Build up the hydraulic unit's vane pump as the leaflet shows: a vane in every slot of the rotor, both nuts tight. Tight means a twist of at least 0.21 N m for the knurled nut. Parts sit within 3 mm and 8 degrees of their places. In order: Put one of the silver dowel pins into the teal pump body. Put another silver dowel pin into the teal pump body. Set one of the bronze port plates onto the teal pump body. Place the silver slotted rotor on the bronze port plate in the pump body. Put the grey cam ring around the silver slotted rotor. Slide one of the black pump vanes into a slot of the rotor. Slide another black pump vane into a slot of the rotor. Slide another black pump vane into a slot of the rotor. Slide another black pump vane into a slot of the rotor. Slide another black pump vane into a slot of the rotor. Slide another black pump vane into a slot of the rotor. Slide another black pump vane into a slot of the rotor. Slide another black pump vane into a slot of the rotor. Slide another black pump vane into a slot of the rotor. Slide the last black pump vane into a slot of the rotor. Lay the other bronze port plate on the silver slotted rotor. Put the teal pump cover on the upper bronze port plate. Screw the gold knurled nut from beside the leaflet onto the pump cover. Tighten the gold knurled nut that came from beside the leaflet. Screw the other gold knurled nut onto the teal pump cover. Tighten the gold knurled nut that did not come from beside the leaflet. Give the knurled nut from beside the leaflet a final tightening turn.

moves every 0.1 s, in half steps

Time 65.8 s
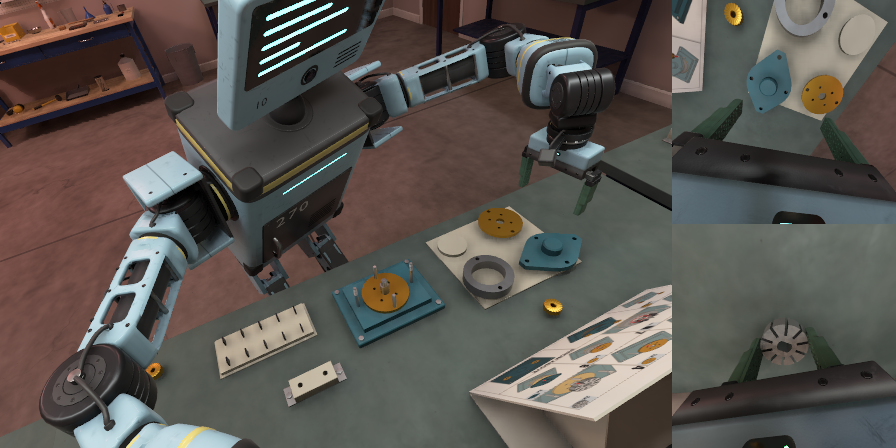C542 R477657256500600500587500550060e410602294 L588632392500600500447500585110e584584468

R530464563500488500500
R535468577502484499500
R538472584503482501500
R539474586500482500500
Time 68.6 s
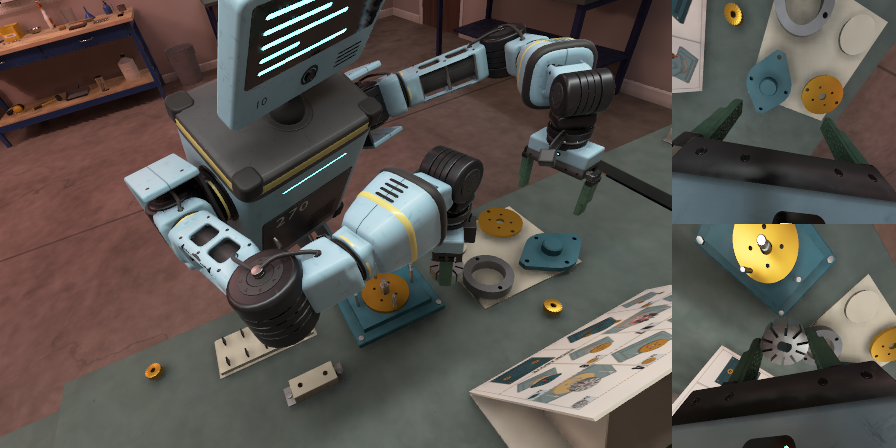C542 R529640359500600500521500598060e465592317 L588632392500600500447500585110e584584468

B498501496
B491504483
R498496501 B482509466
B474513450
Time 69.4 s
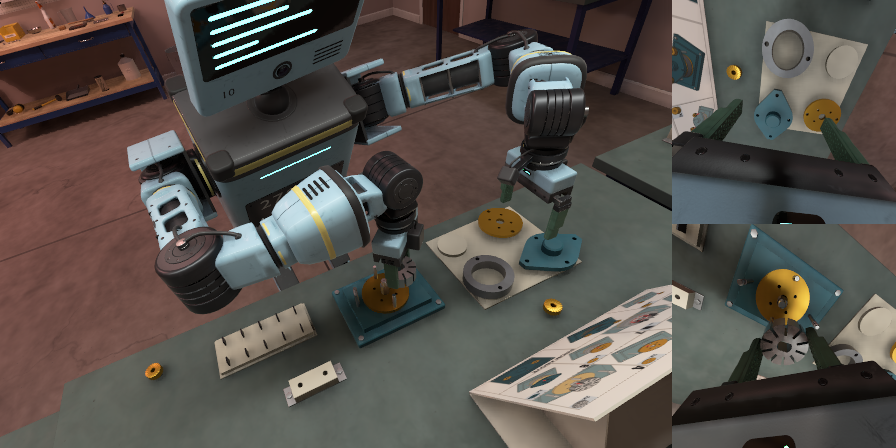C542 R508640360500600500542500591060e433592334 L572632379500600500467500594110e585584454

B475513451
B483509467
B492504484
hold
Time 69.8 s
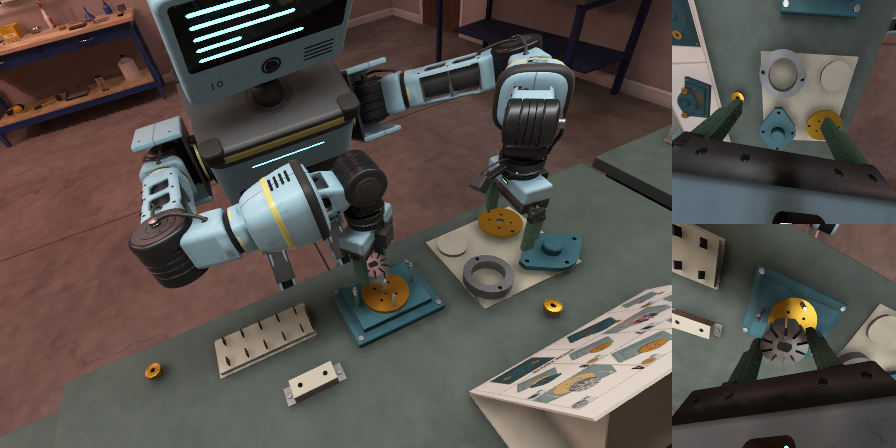C542 R495639364500600500553500585060e421592345 L561632374500600500479500598110e584584447

hold
hold
hold
hold
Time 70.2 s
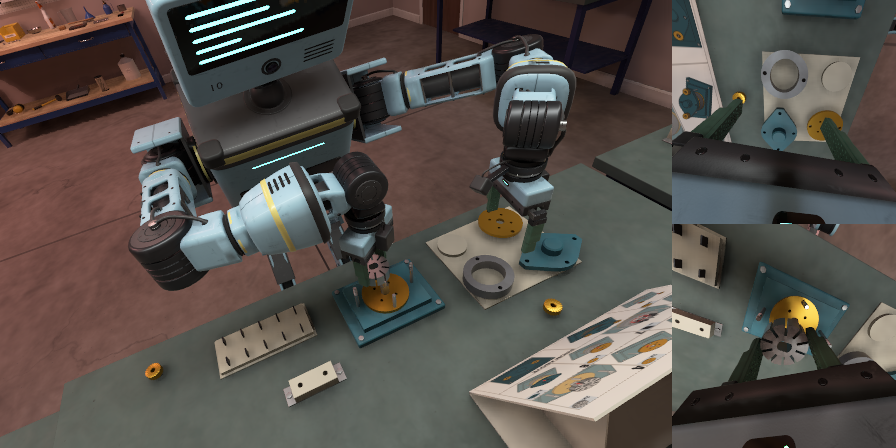C542 R495640363500600500553500585060e421592345 L562632374500600500479500598110e584584447

hold
hold
R503500501
R504502505
R510510509
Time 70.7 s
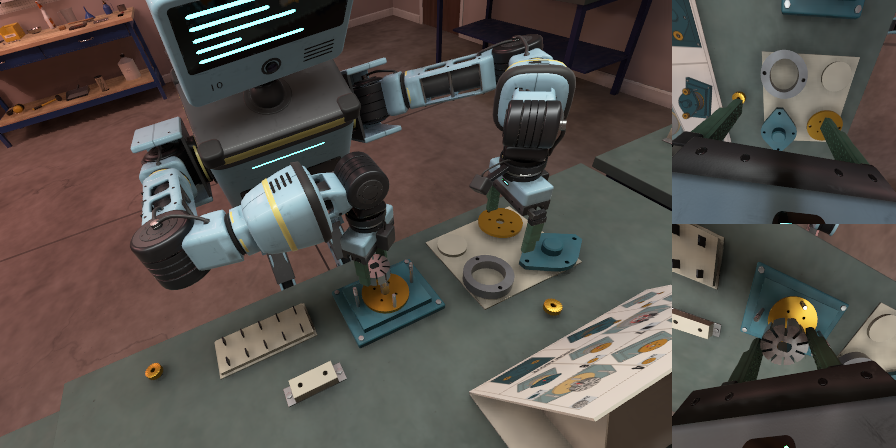C542 R496640364500600500553500585060e421592345 L562632374500600500479500598110e584584447

R515518511
R517522511
R514520510500498500500
R508518505
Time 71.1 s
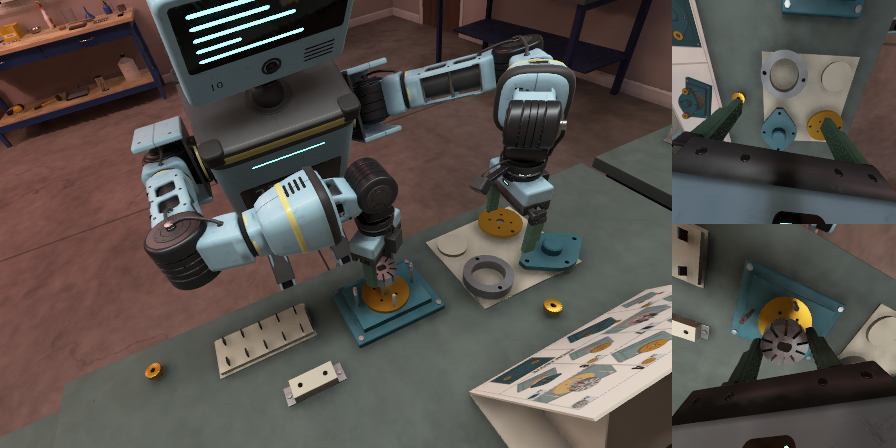C542 R499645366500600500552500585060e425595346 L562632374500600500479500598110e584584447

R503516503
R501510502
R500504500
R500500500
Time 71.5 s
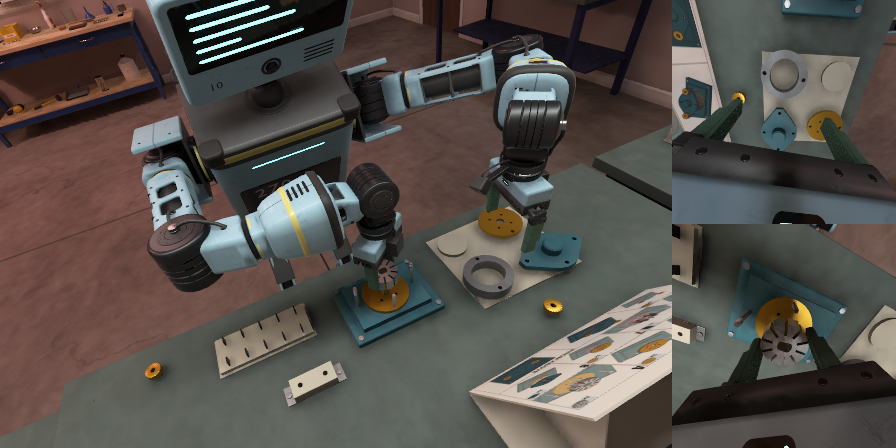C542 R500648366500600500552500585060e425596346 L562632374500600500479500598110e584584447

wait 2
R500498500
hold
R499500498
R499502498
R499502498501500497500
R499502498
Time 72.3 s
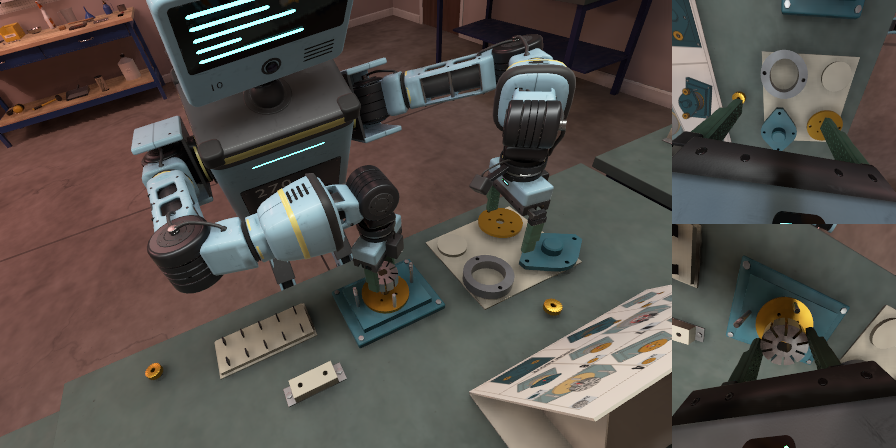C542 R499649366500600500552499585060e425597346 L562632374500600500479500598110e584584447

R499504498500500500500
R500506500
R500506500
R500504500
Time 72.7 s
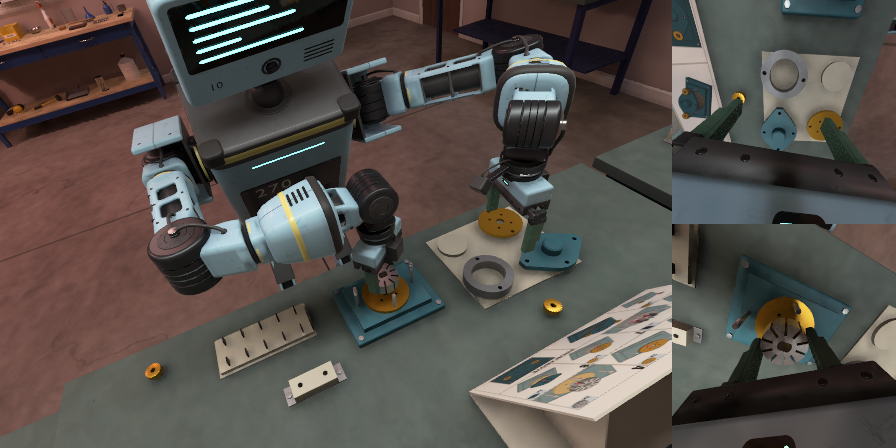C542 R499650366500600501552499585060e425598346 L562632374500600500479500598110e584584447

R500502500
R500502500
hold
hold
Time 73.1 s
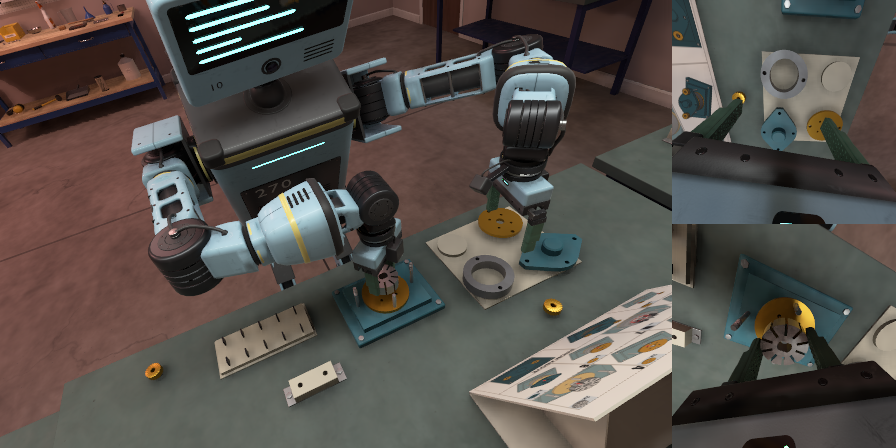C542 R499651366500600501552499585060e425598346 L562632374500600500479500598110e584584447

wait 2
R500500500
R500502500
R500506500
R500506500
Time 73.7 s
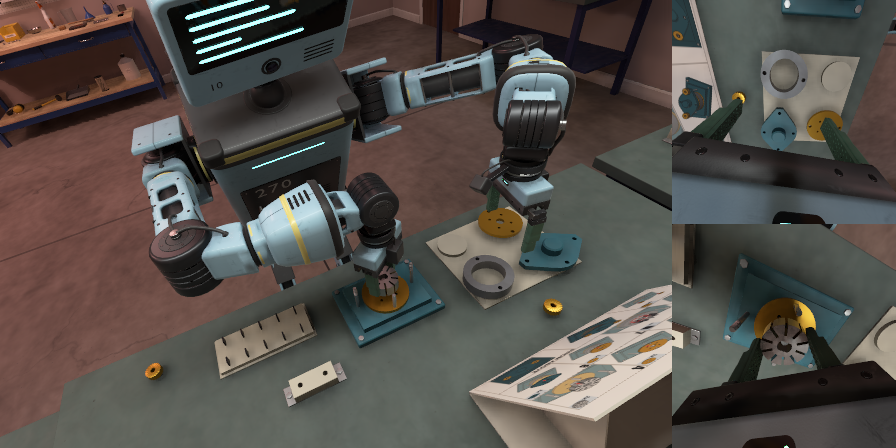C542 R499652366500600501552499585060e425599346 L562632374500600500479500598110e584584447

R500506500
R500504500
R500506500
hold
hold
hold
R500504500
hold
R501502502
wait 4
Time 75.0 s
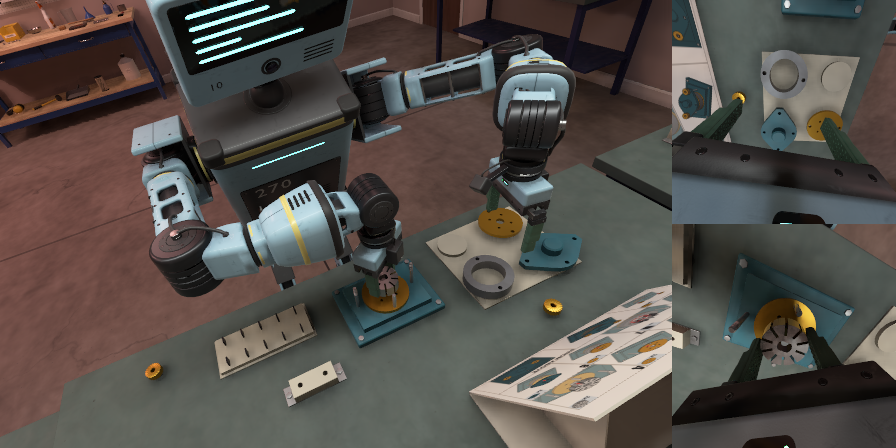C542 R499652366500600500552500585060e425599346 L562632374500600500479500598110e584584447

R501504502
R501506502
hold
R500498500
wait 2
